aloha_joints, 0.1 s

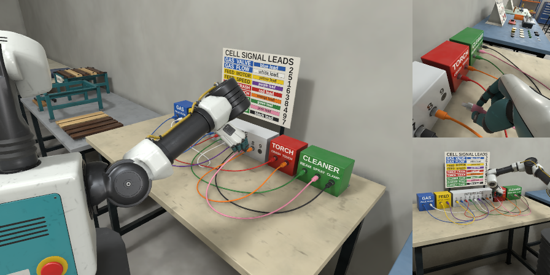R joints -18 118 74 -98 92 -18, 367 -666 93, 18 -47 -87, -94 -35 0, 3, tips 17 34 124, 16 59 125, 6 45 63, -10 43 56, -22 41 51. Torso joints 217. Base. Camera -472 -155 587, 84 -35 -42, -38 -92 1
[-0.311, 2.068, 1.298, -1.716, 1.598, -0.317, 0.03, 0.017, 0.034, 0.124, 0.016, 0.059, 0.125, 0.006, 0.045, 0.063, -0.010, 0.043, 0.056, -0.022, 0.041, 0.051, 0.217, 0.000, 0.000, 0.000]

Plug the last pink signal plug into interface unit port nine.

[-0.322, 2.053, 1.265, -1.725, 1.587, -0.338, 0.00, 0.018, 0.046, 0.121, 0.018, 0.048, 0.122, 0.006, 0.045, 0.063, -0.011, 0.043, 0.056, -0.021, 0.041, 0.051, 0.217, 0.000, 0.000, 0.000]
